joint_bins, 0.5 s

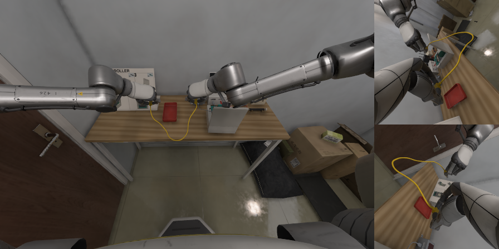R joints 98 61 -111 122 34 -23 28, 639 -73 1129, 53 -5 -85, 10 100 1, 2, tips 18 37 122, 19 64 123, 7 48 68, -11 47 61. L joints 79 71 -86 126 58 -31 -6, 636 148 1127, 53 4 -85, -8 100 0, 3, tips 18 -37 122, 19 -65 123, 7 -49 68, -11 -47 60. Torso joints 828. Base. Head -3 48. Camera 135 -4 1524, 66 -4 -75, -5 -100 0

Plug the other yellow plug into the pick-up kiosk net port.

128 127 127 125 129 130 127 1 128 128 128 128 128 128 128 128 128 128 128 128 128 126 127 125 129 129 127 0 128 128 128 128 128 128 128 128 128 128 128 128 128 143 128 128 128 128
